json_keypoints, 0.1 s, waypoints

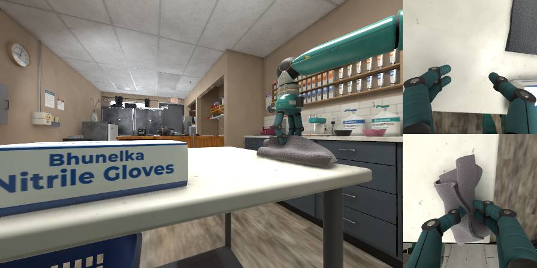R 495 -441 909, 0 5 -100, 0 -100 -5, 9, tips 0 -14 145, 12 12 146, -12 13 146. L 498 291 971, 29 0 -96, 1 -100 0, 70, tips 0 44 146, 12 -42 147, -12 -43 147. Head -20 0. Camera 174 -30 928, 94 -33 0, -33 -94 0
{"right": {"points": [495.2, -446.8, 1029.1, 495.1, -426.2, 910.0, 495.2, -455.4, 908.5], "thumb": [0.0, -14.0, 144.9], "index": [11.5, 12.2, 145.7], "middle": [-11.5, 12.6, 146.1]}, "left": {"points": [463.3, 290.4, 1085.9, 498.9, 246.0, 971.1, 498.1, 335.8, 971.3], "thumb": [0.0, 44.2, 145.7], "index": [11.5, -42.5, 146.9], "middle": [-11.5, -43.1, 146.7]}, "head": [-0.341, -0.004]}

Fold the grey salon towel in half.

{"right": {"points": [495.5, -447.7, 1019.0, 495.1, -430.8, 899.8, 495.2, -450.8, 898.7], "thumb": [0.0, 0.6, 138.5], "index": [11.5, 1.7, 140.9], "middle": [-11.5, 0.7, 141.1]}, "left": {"points": [463.8, 290.7, 1085.9, 499.0, 246.5, 971.1, 498.2, 335.3, 971.0], "thumb": [0.0, 44.5, 145.7], "index": [11.5, -42.8, 146.9], "middle": [-11.5, -42.7, 146.7]}}
